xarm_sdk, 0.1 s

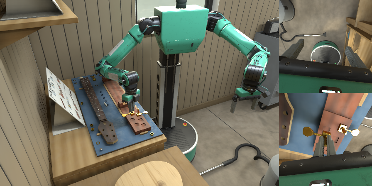R 471 -424 117, 0 0 -100, -65 76 0, 8. L 703 131 197, 0 0 -100, 0 -100 0, 110. Base. Camera 1442 -555 833, -84 16 -52, 19 98 -2
right.set_servo_cartesian([471.5, -423.5, 116.7, 179.9, -0.2, -139.3])
right.set_gripper_position(62)
left.set_servo_cartesian([702.6, 130.9, 196.7, -180.0, 0.2, 0.1])
left.set_gripper_position(850)
base.move(0.0, 0.0, 0.0)

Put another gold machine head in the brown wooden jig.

right.set_servo_cartesian([471.7, -422.4, 90.6, 180.0, 0.1, -139.4])
right.set_gripper_position(1)
left.set_servo_cartesian([701.9, 130.4, 197.1, -180.0, 0.1, 0.1])
base.move(0.1, 0.1, 0.0)
